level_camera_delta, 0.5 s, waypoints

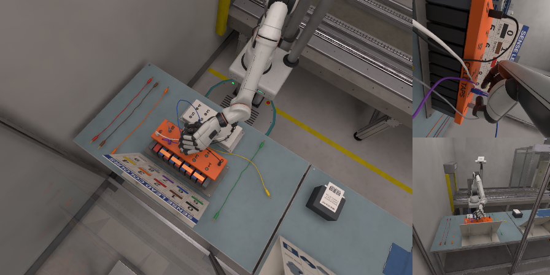R -66 954 356, -88 43 22, -24 1 -97, 13, tips 25 42 155, 25 92 156, 9 62 103, -14 57 92, -30 55 84. Base. Camera 1113, 5 94 35, 100 -5 0

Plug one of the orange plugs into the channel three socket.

R510493497500500500499t500500500i500499500m500500503r500500502l501501500 B500500500
